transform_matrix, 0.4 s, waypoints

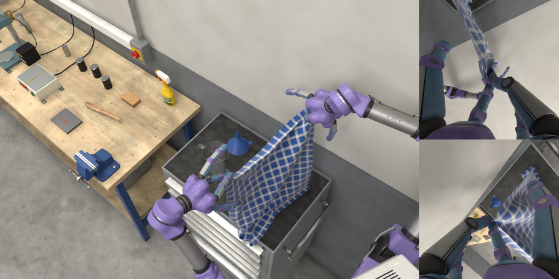R 502 -537 478, 47 -25 -85, 21 96 -17, 0, tips 0 -8 181, 115 0 177, -1 9 183, -115 0 177. L 597 -146 472, -22 -94 -26, 91 -11 -41, 0, tips 0 10 181, 115 0 177, -8 -2 180, -116 0 177. Camera 166 390 1640, 40 -43 -81, -80 -60 -7
right matrix: -0.858 0.207 0.470 0.502 0.096 0.964 -0.249 -0.537 -0.504 -0.169 -0.847 0.478; gripper: 0.000; thumb: 0.000 -0.008 0.181; index: 0.115 0.000 0.177; middle: -0.001 0.009 0.183; ring: -0.115 0.000 0.177
left matrix: -0.354 0.908 -0.223 0.597 0.323 -0.105 -0.941 -0.146 -0.878 -0.405 -0.256 0.472; gripper: 0.000; thumb: 0.000 0.010 0.181; index: 0.115 0.000 0.177; middle: -0.008 -0.002 0.180; ring: -0.116 0.000 0.177

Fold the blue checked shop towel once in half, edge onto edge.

right matrix: -0.788 0.227 0.572 0.473 0.104 0.965 -0.240 -0.536 -0.607 -0.130 -0.784 0.550; thumb: 0.000 0.010 0.170; index: 0.116 0.000 0.177; middle: 0.000 -0.018 0.168; ring: -0.116 0.000 0.177
left matrix: -0.173 0.954 -0.246 0.559 0.325 -0.180 -0.928 -0.144 -0.930 -0.240 -0.279 0.549; thumb: 0.000 -0.009 0.170; middle: 0.000 0.018 0.168
